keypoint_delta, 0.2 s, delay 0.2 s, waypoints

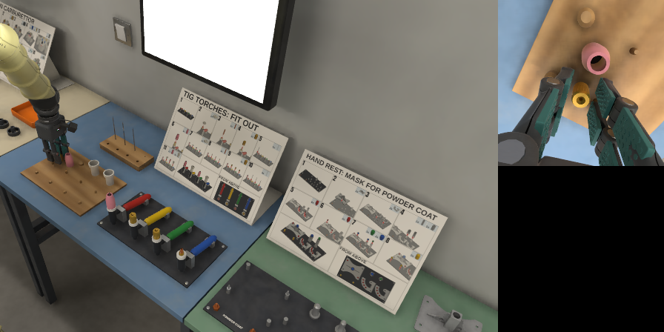R -559 989 1153, 0 100 0, -35 0 -94, 29. Base. Camera 1026, 6 64 76, 100 -10 0

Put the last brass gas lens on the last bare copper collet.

R500500499494501483507501520 B500500500
